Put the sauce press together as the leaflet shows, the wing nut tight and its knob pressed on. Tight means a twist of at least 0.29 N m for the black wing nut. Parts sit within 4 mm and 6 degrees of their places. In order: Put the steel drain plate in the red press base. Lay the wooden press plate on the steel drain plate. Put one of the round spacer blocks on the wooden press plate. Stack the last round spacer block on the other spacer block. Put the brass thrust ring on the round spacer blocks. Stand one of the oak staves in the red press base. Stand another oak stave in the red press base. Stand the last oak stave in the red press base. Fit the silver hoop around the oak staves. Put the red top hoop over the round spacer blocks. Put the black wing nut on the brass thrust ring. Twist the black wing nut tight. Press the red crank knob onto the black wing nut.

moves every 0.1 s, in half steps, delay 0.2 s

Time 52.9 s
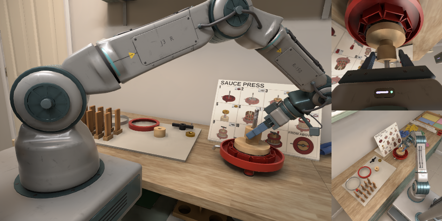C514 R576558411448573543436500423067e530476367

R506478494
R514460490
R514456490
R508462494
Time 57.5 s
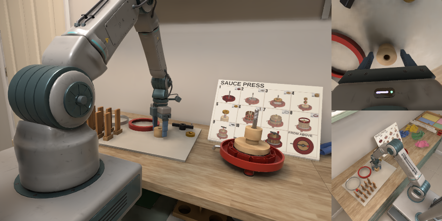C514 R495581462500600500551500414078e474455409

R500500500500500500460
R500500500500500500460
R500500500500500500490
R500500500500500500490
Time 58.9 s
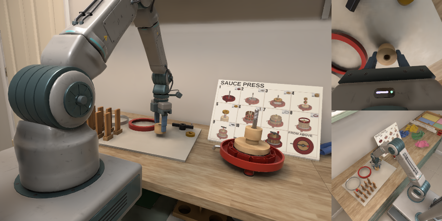C514 R496574461500600500549500413053e474452406

R564428460500518500500
R570436456500518500500
R573442453500518500500
R575446453500518500500
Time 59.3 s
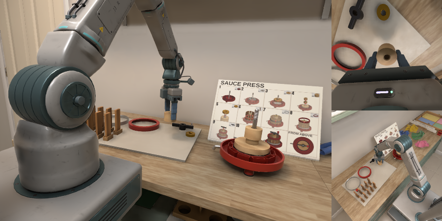C514 R508558454500600500538500407053e474444396

R579446455500518500500
R579446453497516501500
R578444450498516499500
R576446450500518500500
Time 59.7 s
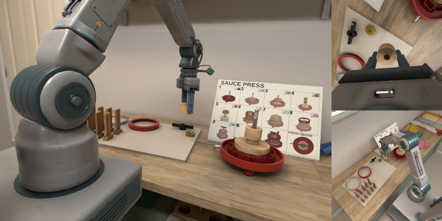C514 R525546444500600500525500403053e477439387

R576448450500518500500
R580454451500518500500
R584460450500518500500
R587468447500518500500
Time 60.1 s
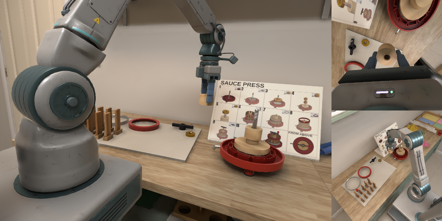C514 R541534433500600500512500401053e481437381

R590474446500516500500e541514484
R587484447500516500500
R584496446498516499500
R574512449499516497500
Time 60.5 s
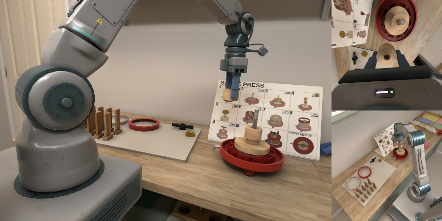C514 R560528422500600500500500400053e488439378

R561524455501512498500
R542522468500506500500
R523516482500502500500
R508508494
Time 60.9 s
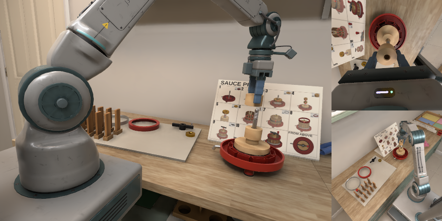C514 R575531411500600500489500401053e498444377

R503504499
hold
hold
hold
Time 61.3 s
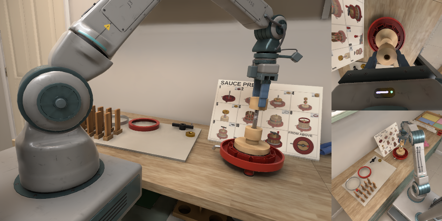C514 R577532410500600500489500401053e500446377

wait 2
R499500502
R499504502
R499508502
R499510502
R497508501
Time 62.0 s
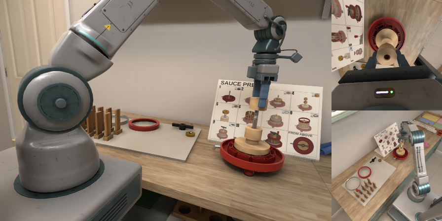C514 R577533410500600500489500401053e500446377

R498508499
R498508499
R500510500
R500508500
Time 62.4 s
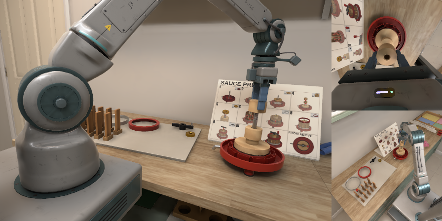C514 R577535410500600500489500401053e500447377

hold
hold
hold
R500522500
R502542501
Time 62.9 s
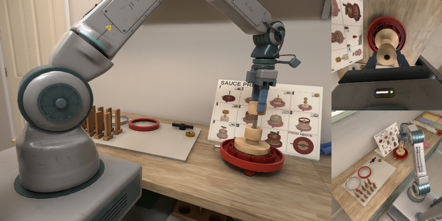C514 R577536410500600500489500401053e501447377

R502552501
R501546498
R501536498
R501526498
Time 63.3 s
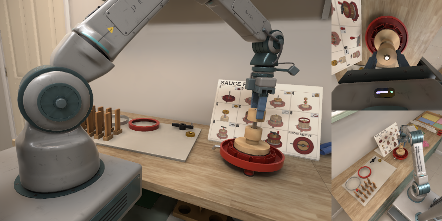C514 R577544410500600500489500401053e503449379

R500512500
R500502500
hold
R500500500
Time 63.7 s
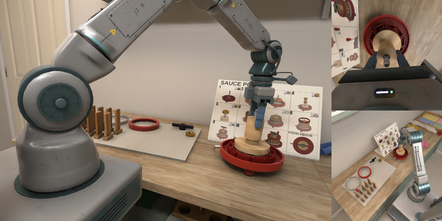C514 R577550410500600500489500401053e504451380

R500500500500500500515
hold
hold
hold
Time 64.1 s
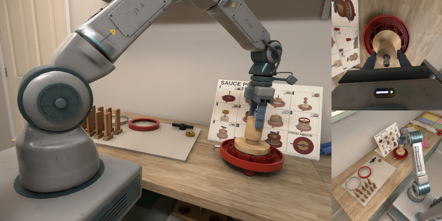C514 R577550410500600500489500401068e504451380

R500496500
R500478500
R498456499
R498440499
R499436502
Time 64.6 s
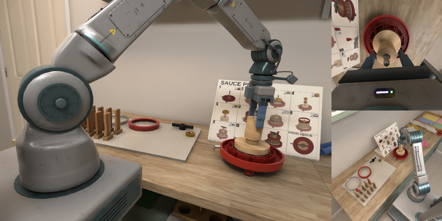C514 R577548410500600500489500401068e504451379

R496450507
R487470513
R475480530500494500500
R462484550500488500500
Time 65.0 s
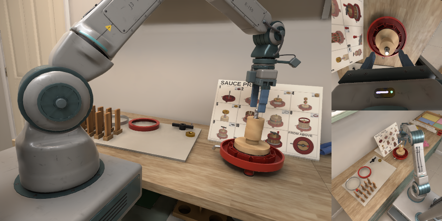C514 R576536411500600500489500401068e500447378

R447490569500484500500
R438498578500480500500
R437514580500476500500
R442528580500476500503
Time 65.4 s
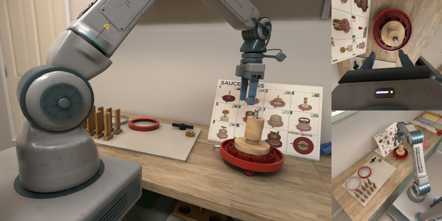C514 R569532421500600500496500400068e496445380

R443540576500478500500
R440546573500478500496
R439554568500478500500
R442560565500476500500
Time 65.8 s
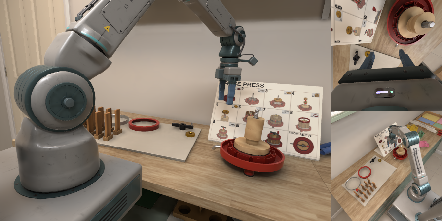C514 R556537438501600500514500401071e492446387

R444564566500476500500
R446568566500478500500
R451572564500478500500
R458576556500478500500
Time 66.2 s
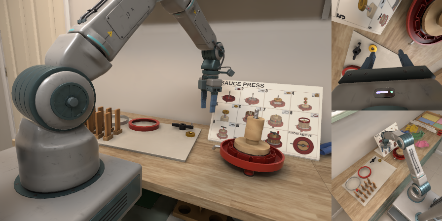C514 R543550452501600499531499405067e490451395

R467580542502478501500
R471578528502480501500
R485564514
R496544507500496500500
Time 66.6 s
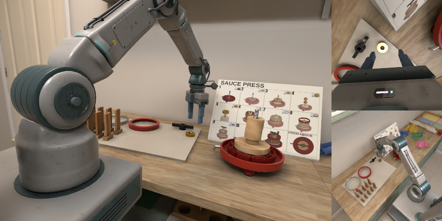C514 R534566464500600499546499411067e490460405

R500522500
R500508500
hold
R500500500
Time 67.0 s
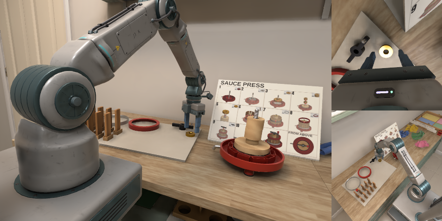C514 R532577466500600499551499414067e492465409

hold
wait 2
R498512499
R496524501
R496526501
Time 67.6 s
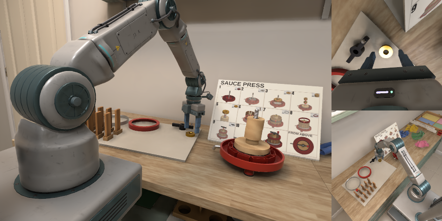C514 R532577466500600500551499414067e492465409

R497522501
R500512500
hold
hold
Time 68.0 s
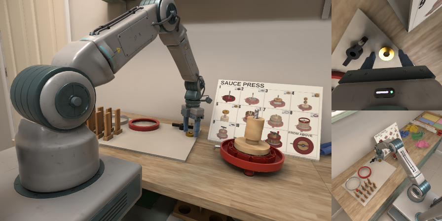C514 R531582466500600499551499414067e492468410

R500500500500500500460
R500500500500500500460
R500500500500500500460
R500500500500500500490
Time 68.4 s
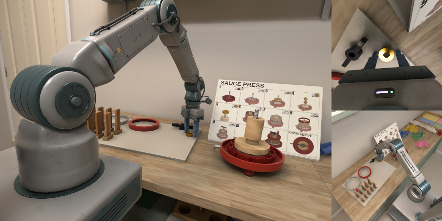C514 R531582466500600500551499414043e492468410

R500500500500500500490
R500500500500500500490
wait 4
R501476498
R502452494500504500500
R512426483500508500500
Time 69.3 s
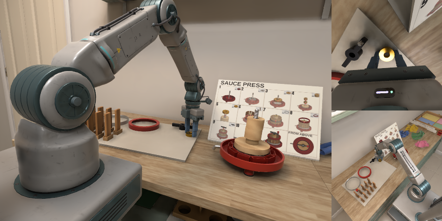C514 R531582466500600499551499414043e492468410

R524412472500512500500
R537410460500514500500
R544416450500516500500e506456449
R548424444500516500500
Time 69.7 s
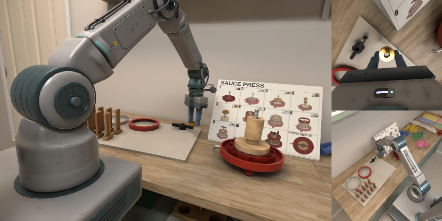C514 R535566462501600500545500411043e490460405

R550430441500516500500
R550430439500514500500
R555428438500514500500
R558432435500516500500
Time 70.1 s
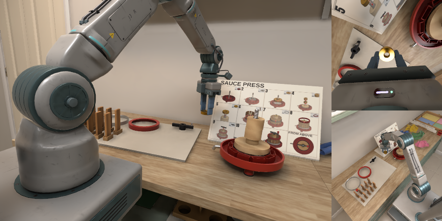C514 R545550450501600500534500406043e491451394

R560440434500516500500
R559446431500514500500
R558454427500514500500
R561468419500516500500
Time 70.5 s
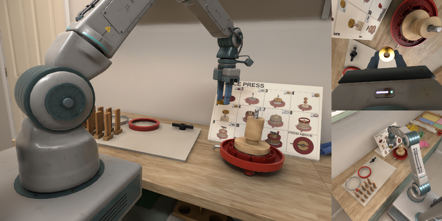C514 R558536436501600500523500403043e492446385

R562480417500516500500
R557498424498512499500
R548512438498510499500
R533516458
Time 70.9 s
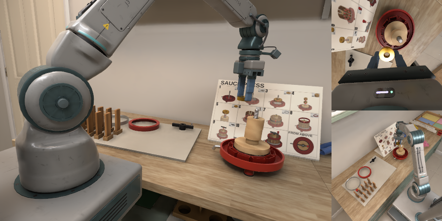C514 R571530418501600500512500401043e496444378

R518512477
R508506490500500500500
R501504496
R501502498
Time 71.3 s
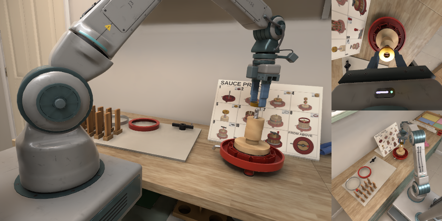C514 R577533410501600500509500400043e500446376

hold
R500498500
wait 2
R500502500
R499506502
R499508502
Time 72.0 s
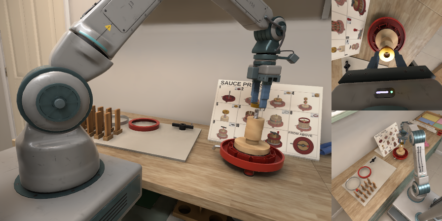C514 R577533410500600500509500400043e501446376

R500508500
R500510500
R500510500
R499510502
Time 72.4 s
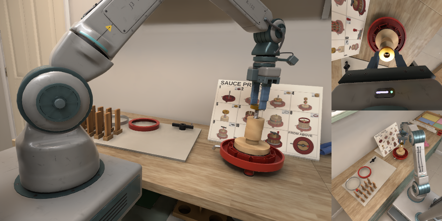C514 R577535410500600500509500400043e501447376

R500508500
R500508500
R500508500
R500510500
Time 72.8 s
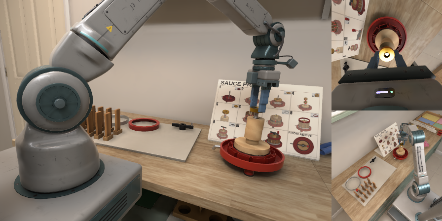C514 R577537410500600500509500400043e502447376

R498510499
R499510497
R501508498
R503508499
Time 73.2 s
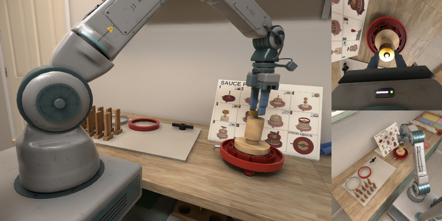C514 R577539410500600500509500400043e502448377

R502508501
R500510500
R498510499
R498506499
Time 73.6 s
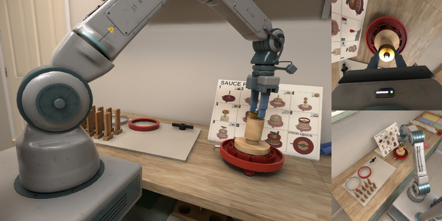C514 R577542410500600500509500400043e503449377

R499502502
hold
hold
R500502500500500500515
R500502500500500500514
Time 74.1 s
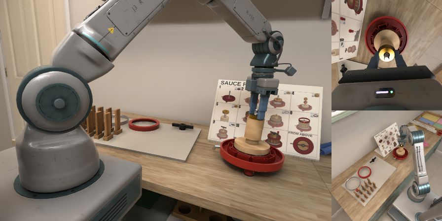C514 R577543410500600499509499400043e503449377

hold
hold
R498486499
R496462499
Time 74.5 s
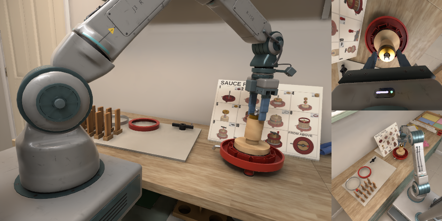C514 R577543410500600499509499400057e503449377

R494446498
R491446501500498500500
R477452513500494500500
R452458528500486500500
